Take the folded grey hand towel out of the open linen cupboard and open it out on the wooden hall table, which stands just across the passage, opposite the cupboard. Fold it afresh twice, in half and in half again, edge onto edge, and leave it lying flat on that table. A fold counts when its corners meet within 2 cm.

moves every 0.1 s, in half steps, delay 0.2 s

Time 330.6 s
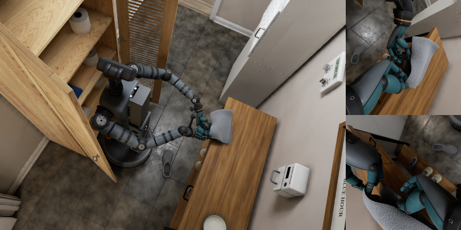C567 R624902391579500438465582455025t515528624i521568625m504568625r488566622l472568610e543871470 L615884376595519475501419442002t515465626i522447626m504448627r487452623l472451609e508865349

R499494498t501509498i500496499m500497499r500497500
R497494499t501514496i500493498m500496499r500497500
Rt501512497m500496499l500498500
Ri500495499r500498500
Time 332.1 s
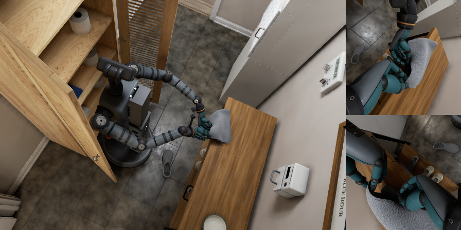C567 R625901391579500439465582455007t517540622i521562624m504561624r488559621l472561610e543870469 L615884376595519475501419442002t515465626i522447626m504448627r487452623l472451609e508865349

Ri499495499m500498499l500498500 L488528508494504494500
L488526508494504494500
Ri499494499m500498499r500499500 L490524508496502495500
L496518506499500496500
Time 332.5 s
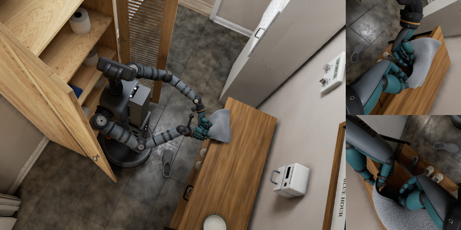C567 R625901391579500439465582455006t517540622i521561625m504560624r488558621l472560610e543870469 L614889377595515472497416445002t515465626i522447626m504448627r487452623l472451609e506869350

L504508501
Rt500507498m500498499r500499500 L513502496
L519500494
Rl500499500 L515498495
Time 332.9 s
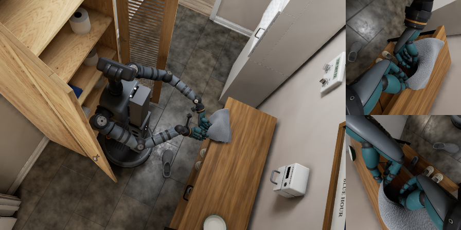C567 R625901391579500439465582455005t517540622i520560625m504560624r488557621l472559610e543870469 L615892378595513472495416446002t515465626i522447626m504448627r487452623l472451609e506870351

Ri500494498m500497500 L505496496
Rr500499500
Rt500507498
Rl501499500
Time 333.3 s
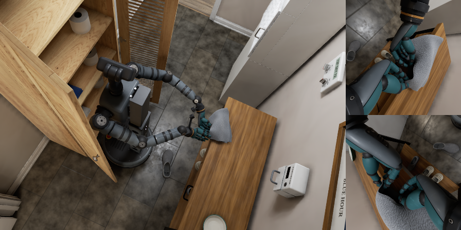C567 R625901391579500439465582455005t517541622i521560625m504560625r488557622l472559610e543870469 L618892377595513472495416446002t515465626i522447626m504448627r487452623l472451609e508868353

Rt500508497
Ri500493498m501497498r500499500
L499500498501500502500
L504502492501500504500e510482505
Rm500497499 L509498489502500506500e512478511
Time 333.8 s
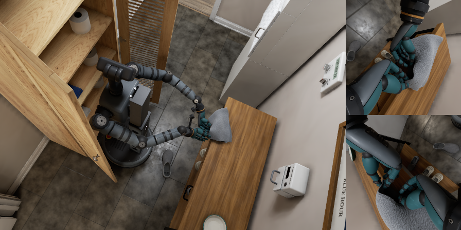C567 R625901391579500439465582455004t517541622i521560625m504559625r488556622l473558610e543870469 L618892377595513472496416446002t515465626i522447626m504448627r487452623l472451609e508867353

L509496489502500506500e510484518
L504498494e506494519
Le503498510
hold
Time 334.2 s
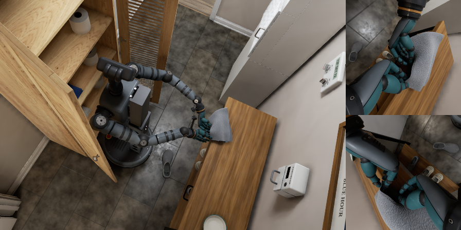C567 R625901391579500439465582455004t517541622i521560625m504559625r488555622l473558610e543870469 L620892375595517472499416445002t515465626i522447626m504448627r487452623l472451609e510865356

hold
hold
R496498501494500494500t499507498i500494498 L495498497
R493498504487500485500t499502500i500497499m500499500r500503500l499502500 L494498496
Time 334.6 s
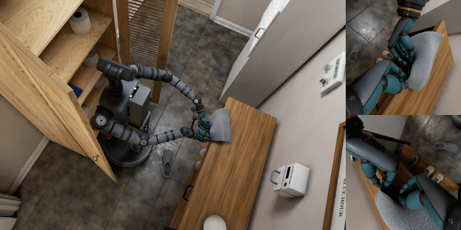C567 R625901391579500439465582455004t517541622i521560625m504559625r488555622l473558610e543870469 L620893375594517472499416445002t515465626i522447626m504448627r487452623l472451609e510865356

R492500507484500482500t498490501i500505500m500506500r500509500l500507500 L494498496
R490502509483500480500t498491502i500503501m500504501r500507500
R489504512484500478500t498484502i500509501m500509501r500509500l500507500e477534493 L493496498
R489504512484498478500t499493501i500502500m500502500r500503500e479530488
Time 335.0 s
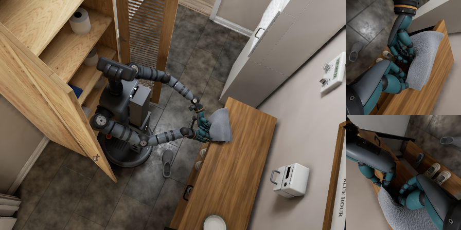C567 R623900393578481440477580444015t515533624i521563625m504563625r488563622l473564610e539878470 L620892375594517472499416445002t515465626i522447626m504448627r487452623l472451609e509865355

R491504511484498476500t500491500i500506500m500507500r500508500l500508500e481530479 L494498496
R492506513484500478500t500499500i500500499m500501500r500502500l500503500e485526473 L494498496
R492504513485500480500t500495500i500506500m500506500r500506500l500507500e491516478
R494502513487496479500t500498500i500502500m500501500r500502500l500502500e496508480 L495496497
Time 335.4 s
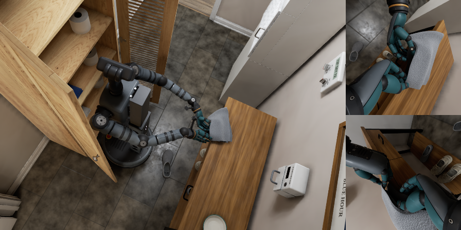C567 R622901396574463444489576436028t515525624i521568625m504569625r488569622l472570610e534884467 L619892374594517472499416445002t515465626i522447626m504448627r487452623l472451609e509865354

R496498514490494482500t500492500i500508500m500507500r500507500l500507500e499504484 L494496496
R498496513492496488500t500496500i500502500m500501500r500502500l500502500e501500489 L494496496
R498494513496496493500t500490500i500506500m500507500r500506500l500507500e502500499
R500492513499496496500t500494500i500501500m500502500r500502500l500502499e501498508
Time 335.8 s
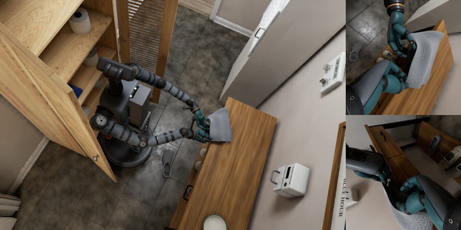C567 R622901399570450450499571429038t515521624i521574625m504573625r488574622l472576610e533885464 L619892374594517472499416445002t515465626i522447626m504448627r487452623l472451609e509865353

R501490515501494502500t499488500i500507500m500507500r500507500l500507499e501496515
R502490514503494503500t499494500i500502500m500502500r500502500l500502500e502494518
R504490511504496505500t499489499i500507500m500507500r500507500l500506500e504490520
R506488511504496507500t500494499i500502500m500503500r500503500l500502500e507486521
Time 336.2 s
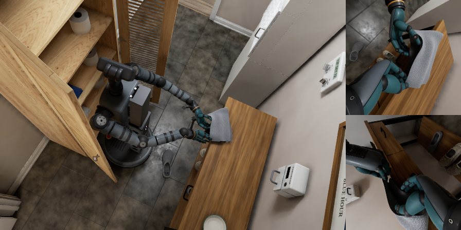C567 R623899402572450452502571429052t515512624i521579625m504579625r488579622l472581609e533885468 L619891374594517472499416445002t515465626i522447626m504448627r487452623l472451609e509865353

R507486508505496509500t500490499i500508500m500508500r500508500l500507500e509480522
R505488509506496511500t500493500i500510500m500508500r500508500l501506500
R502492506i499510500
Ri499507500l500503499
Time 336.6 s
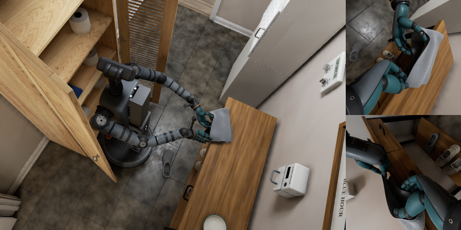C567 R625897404577457453499574432068t516503624i521586625m504586626r488586622l472588609e534882474 L619892374594517472499416445002t515465626i522447626m504448627r487452623l472451609e509865353

R497498499502500499500i500502500
Rt499499500i500499500
R496498499500500500500t499502501i501500500r500499500l500501500
Rt500508501i500497500m500498500r500496500l500499500
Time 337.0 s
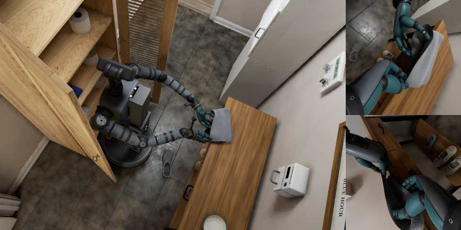C567 R625897405577458452499574433075t515501624i521592625m504589625r488590622l473589609e535881475 L619892374594517472499416445002t515465626i522447626m504448627r487452623l472451609e509865353

Rt500513501i500495501m500497500
Rt501515500i499494501m500496500l500498500
R497498499t500510499i500495500r500498500l500498500
Rt500504499m500496499r500496500l500496500
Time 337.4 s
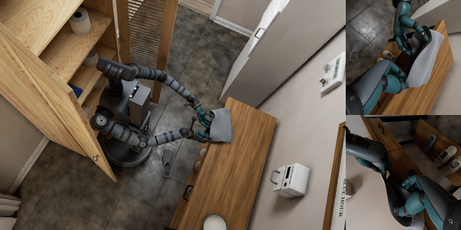C567 R625897405577458453499574433060t515513625i521588626m504587625r488586622l473588609e535881475 L619892374594517472499416445002t515465626i522447626m504448627r487452623l472451609e509865353

Ri500497499m500495499r500494500l500494500
Ri500497500m500495500r500493500l500494500
Rm500496500r500494500l500495500
Ri500498500r500496500
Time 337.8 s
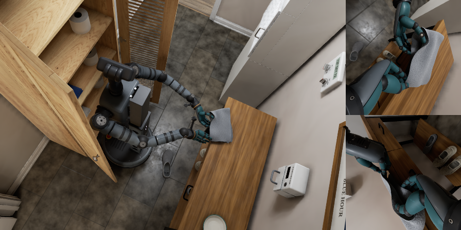C567 R625897405577458453499574433051t515517624i521584625m504581625r488580622l473581609e535881475 L619892374594517472499416445002t515465626i522447626m504448627r487452623l472451609e509865353

Rm500498500r500497500l500497500
R498500501506498498500t500499500r500498500
R497502505517490494500i500499500r500498500
R499502509525484494500m500499500l500499500
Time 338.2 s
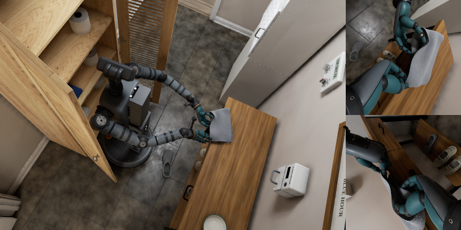C567 R625897405578459452501576436049t515516624i521581625m504579625r488576622l473577609e535881475 L619892374594517472499416445002t515465626i522447626m504448627r487452623l472451609e509865353

R499502511530484496500
R503502510532484496500r500499500
R504504511530486495500
R504506513526488496500l500499500
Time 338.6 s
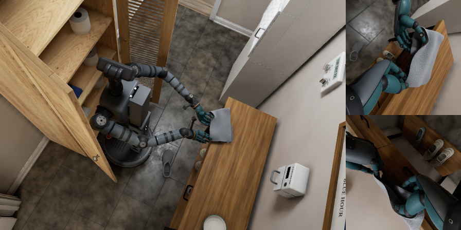C567 R626898407582466454510588453049t515516624i521581626m504578625r488575622l473577609e536875482 L619892374594517472499416445002t515465626i522447626m504448627r487452623l472451609e509865353

R505506515525488498500
R506504517523488499500
R508500518521490500500m500499500
R509498520519490500500e512474498
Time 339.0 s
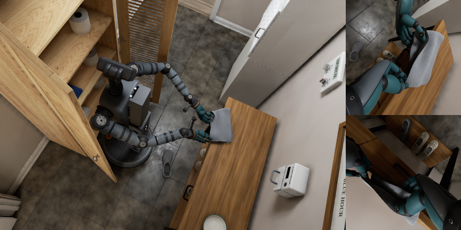C567 R628900411586473456516595473049t516516624i521581626m504578625r488574622l473576609e540866484 L619892374594517472499416445002t515465626i522447626m504448627r487452623l472451609e509865353

R509496520515492499500
R506496517510494499500
Rr500499500
hold
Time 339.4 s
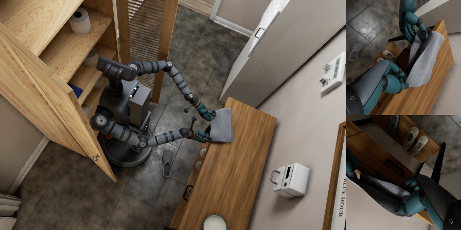C567 R630900415588477458518597483048t516516624i521581626m504577625r488574622l473576609e542861485 L619892374594517472499416445002t515465626i522447626m504448627r487452623l472451609e509865353

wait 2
Rt499503500i500499500
Rt500507500i500496500m500498500
Rt500513498i500493499m500497499
Rt500514498i500492499m500495500r500499500l500498500
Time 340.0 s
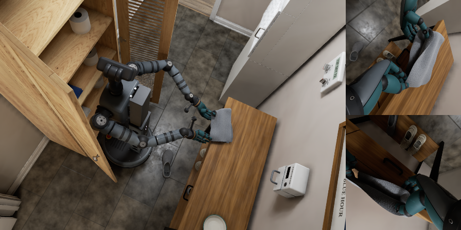C567 R630900415588477458518597484043t516519624i521579626m504576625r488574622l473576609e542861485 L619892374594517472499416445002t515465626i522447626m504448627r487452623l472451609e509865353

Rt500512498i500493499m500494500r500497500l500497500
Rt500508499i500494500m500495500r500496500l500496500
Rt500507499i500494500m500494500r500495500l500495500
Rt500506499i500495499m500495499r500495500l500495500
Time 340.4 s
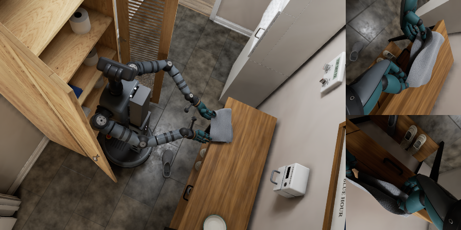C567 R630900415588477458518597484024t516532622i521571625m504571625r488571622l473573609e542861485 L619892374594517472499416445002t515465626i522447626m504448627r487452623l472451609e509865353

Rt500505499i500495499m500495499r500495500l500495500
Rt500505499i500496499m500495499r500496500l500496500
Ri500496500r500497500l500497500
Rm500497500r500497500l500497500
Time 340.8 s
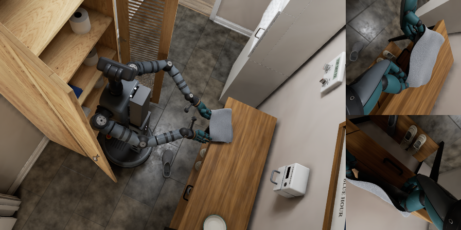C567 R630900415588477458518597484011t516539621i521564624m504564624r488565622l473567609e542861485 L619892374594517472499416445002t515465626i522447626m504448627r487452623l472451609e509865353

R500494500501500504500t500503500i500497500m500498500r500497500l500497500e503496497
R503484501505500509500m500497500r500497500l500497500e504488499
R504476501506500513500t500503499i500497499e506484498
R506472498507500515500t500503499i500497499m500497500r500497500l500497500e505490496
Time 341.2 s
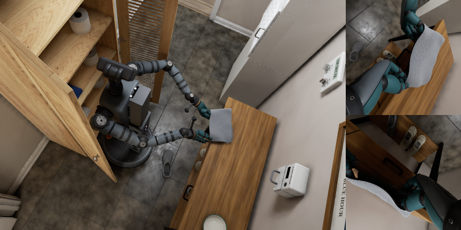C567 R631898416589482458513598486006t516541621i521562624m504562624r488561622l473563609e542860485 L619891374594517472499416445002t515465626i522447626m504448627r487452623l472451609e509865353

R511472494509500514500t500504499i500496499m500497500e505496490
R516474491509500514500e510500478
R520478489506500513500e514502470
R524482490502502514500t500504499i500496499m500497499r500498500l500499500e514504464
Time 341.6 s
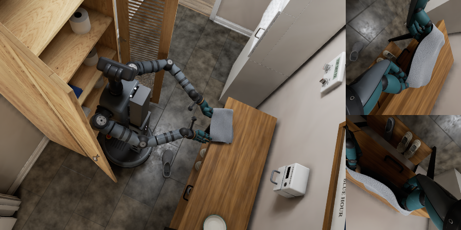C567 R634894415590493457504600491005t516541621i521562624m504561625r488559622l473561609e543858483 L619892374594517472499416445002t515465626i522447626m504448627r487452623l472451609e509865353

R526486489502502512500i500495499e512508458
R523490488501500510500t500504499e512508454
R517496493501500508500m500497499l500499500e510506461
R507498496t500505499e505504477
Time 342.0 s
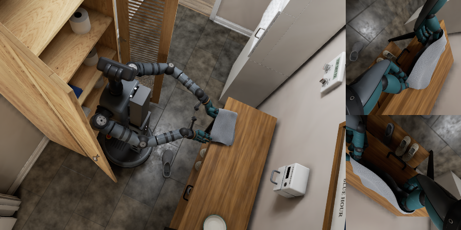C567 R640891412590502457494600492005t516542621i521562625m504560625r488558622l473560609e546860475 L619892374594517472499416445002t515465626i522447626m504448627r487452623l472451609e509865353

Rm500497499
Ri499494498r500499500l500499500
hold
Rt500506498
R498498494497498499500 L499498503
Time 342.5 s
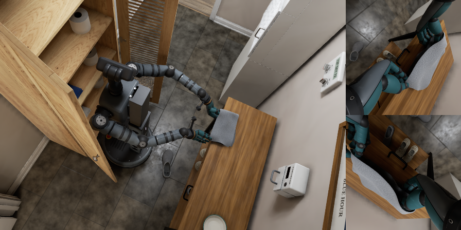C567 R641891412590505457491599492004t516541622i521562625m504559624r488557622l473559609e546860473 L619892374594517472499416445002t515465626i522447626m504448627r487452623l472451609e509865353

R494500489 L500496506
R491502484495500497500 L502494512501500502500
R487504481494500500500 L502494512
R486504483r500499500 L501498515
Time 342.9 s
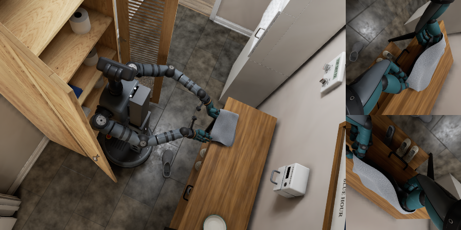C567 R640891411590504457492599490004t516542622i521562625m504558624r488557622l473558609e546861473 L620891375594518472499416445002t515465626i522447626m504448627r487452623l472451609e510864355

R486504482496500501500 L501500515e504502524
R489502487 L501498508e503502522
L497500505
R494500496
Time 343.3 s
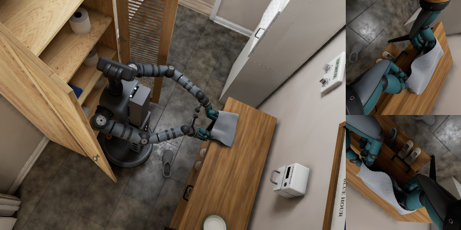C567 R638892408591504458490599488004t516541622i521562625m504559625r488556622l473558609e546861473 L621891378594518472500417445002t515465626i522447626m504448627r487452623l472451609e511864358

hold
hold
hold
R490504503498502501500
R483508506
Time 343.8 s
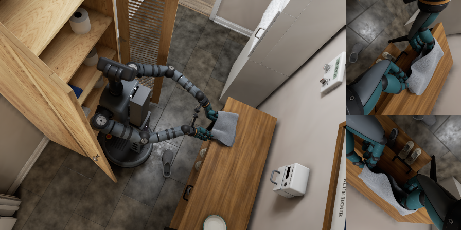C567 R638892408590503458490599488004t516541622i521562625m504559625r488556622l473558609e546861473 L621891378594518472500416445002t515465626i522447626m504448627r487452623l472451609e511864358

R483506507501502496500
R487506506502502493500i500494499
R490508503501500496500t500501499i500496499m500499499r500502499l500502500
R492506502499500496500t499494501i500499500m500502500r500505499l500505500
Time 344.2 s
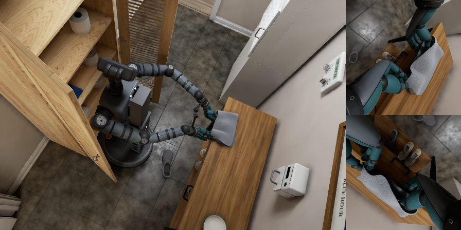C567 R636894409590502456492599487004t516542622i521562625m504559625r488557622l473558609e545863477 L621891378594518472500416445002t515465626i522447626m504448627r487452623l472451609e511864358

R494504502500500494500t499484502i500507500m500510500r500508499l499511500
R497504503502500493500t499489503i500503501m500504501r500506500l500506500
R499504503501500496500t500487502i500507501m500508501r500509500l500509500
R498504501499500496500t500496500i500502500m500502500r500505500l501503500
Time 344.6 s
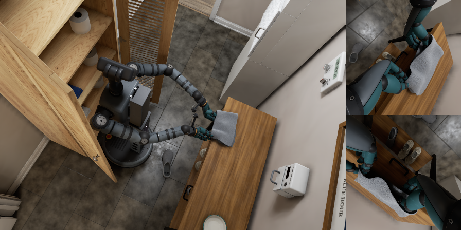C567 R635895410590498456496599488021t515530624i521566625m504566625r488564621l472567609e544864478 L621891378594518472500416445002t515465626i522447626m504448627r487452623l472451609e511864358

R498502501500500494500t500492500i500507500m500507500r500509500l500508500
R497502503t500490500i500510500m500510500r500510500l500510500
R498500507501500497500
R501498510501500497500
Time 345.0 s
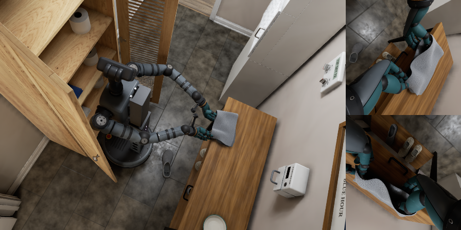C567 R635896410590495456499599488032t515523624i521570625m504570625r488571621l472573610e543865478 L621891378594518472500416445002t515465626i522447626m504448627r487452623l472451609e511864358

R504498513499500496500
R504498518
R504500520499500498500
R506500523
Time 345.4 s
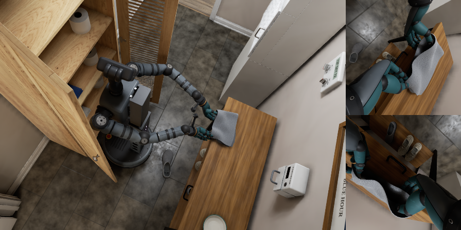C567 R637896414590493456501599487047t515516625i521578626m504578626r488578621l472580609e543865480 L621891378594518472500416445002t515465626i522447626m504448627r487452623l472451609e511864358

R506502523499500498500
R507502521499500496500
R502502514
hold
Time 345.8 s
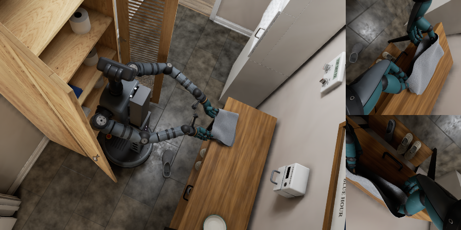C567 R639897418589492456502599487047t515516625i521578626m504578626r488578621l472580609e542864481 L621891378594518472500416445002t515465626i522447626m504448627r487452623l472451609e511864358

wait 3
Rt499500500
hold
Rt498500499
Rt498499499
hold
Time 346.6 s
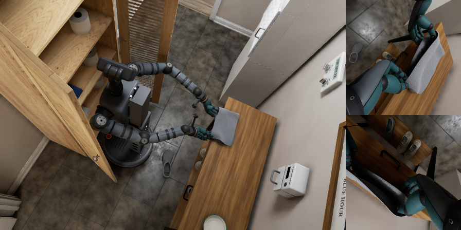C567 R639897419589491456503599486047t515516624i521578626m504578626r488578621l472580609e542864481 L621891378594518472500416445002t515465626i522447626m504448627r487452623l472451609e511864358

hold
R493502498500498500500
R489508497
R482510497500498500500
R477508499
R469506502t500500501
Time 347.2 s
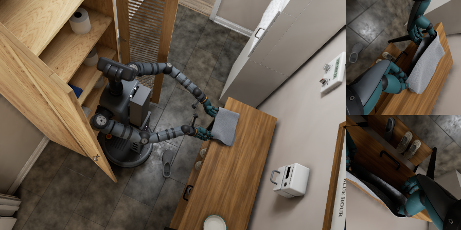C567 R638899419590491457503599487047t514516624i521578626m504578626r488578621l472580609e542865482 L621891378594518472500416445002t515465626i522447626m504448627r487452623l472451609e511864358

R463504502t501500501e481516521
R461500502
R458498501
R458496501
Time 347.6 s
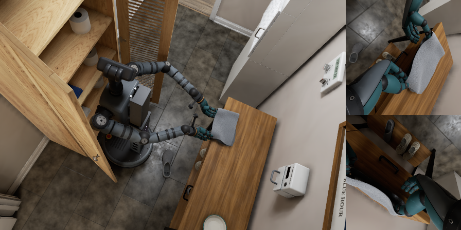C567 R630900420590491458503599487048t515515625i521578626m504578626r488578621l472580609e538868487 L621891378594518472500416445002t515465626i522447626m504448627r487452623l472451609e511864358

R460492500498498501500i500501500m500501500r500501500l500501500
R476482497489492504500t500499500
R494474496478486509500r500502500l500502500
R502472493473484513500i500501500 L496498499
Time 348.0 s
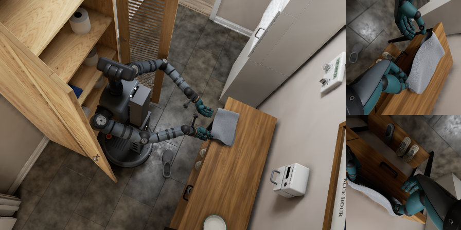C567 R623898421592491461502599483048t515516625i521578626m504579626r488579621l472581609e534868492 L621891378594518472500416445002t515465626i522447626m504448627r487452623l472451609e511864358

R504470492471482514500t500498500i500502500m500502500r500502500l500502500
R502470493470482512500
R501472496470482512500t500498500i500502500r500502500e504498494
R501472497471482514500l500501500e507492496
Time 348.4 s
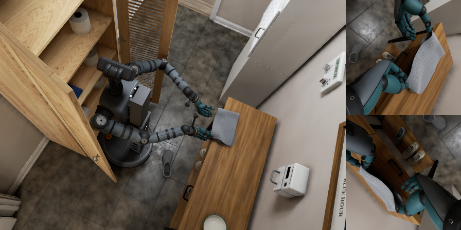C567 R625893420596494473496594465050t515514625i521580626m504580626r488580621l472583609e534869491 L621891378594518472500416445002t515465626i522447626m504448627r487452623l472451609e511864358

R501472496473484513500t500498500i500502500m500502500r500502500l500502500e507492496
R500474494473484513500e506496494
R501476496471484516500t500498500i500502500r500502500
R501476496471484516500
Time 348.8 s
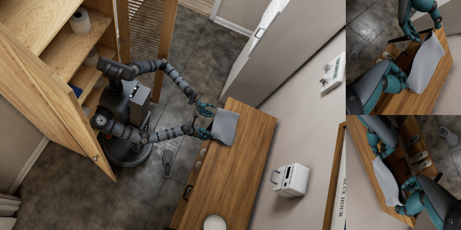C567 R625887420599499487493583445054t515512625i521582626m503581626r488582621l472585609e535868490 L621891378594518472500416445002t515465626i522447626m504448627r487452623l472451609e511864358

R501476496471484514500t500498500i500502500m501502500l500501500e508496491
R501478496471484514500i500501500r500501500e508496491
R499480496473484513500t500498500i500502500m500502500r500502500l500502500e507500489
R498480494471484516500i500501500e507498489
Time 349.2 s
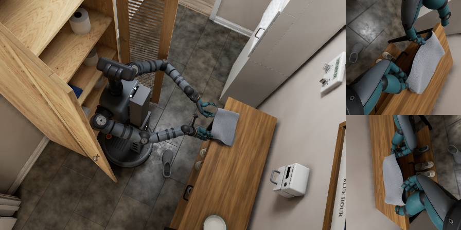C567 R626882419599511500492565425058t515510625i521584626m504584626r487584621l472586609e536867489 L621891378594518472500416445002t515465626i522447626m504448627r487452623l472451609e511864358

R500480494471484516500t500498500i500502500m500502500r500502500l500502500e510492491
R502482493471484516500
R500484494471486516500t500498500i500502500m500502500r500502500
R500484494471486516500r500501500
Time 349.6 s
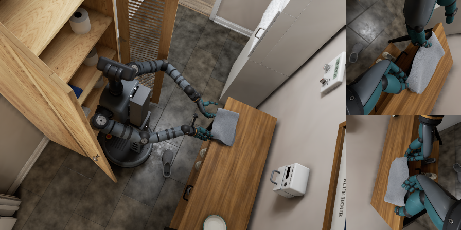C567 R627879419597522507495549413061t515509625i521585626m504585626r487586621l472588609e538867487 L621891378594518472500416445002t515465626i522447626m504448627r487452623l472451609e511864358

R500486494471486516500t500498500m500502500r500502500l501501500e510492491
R502486493471486516500i500501500m500501500r500501500
R502486493471486516500t500498500i500502500m500502500r500502500l500502499
R501490489471486516500
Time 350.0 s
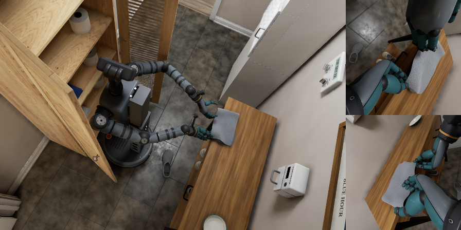C567 R627877418592537511500528404065t515507625i521586626m504587625r487587621l472589609e539866486 L621891378594518472500416445002t515465626i522447626m504448627r487452623l472451609e511864358

R501490489472486517500t501498500i500502500m500502500r500502500
R501490489472486517500
R501490489471486516500t500498500i500502500l499505499
R501492489472486517500i500501500m500501500r500501500e510492486
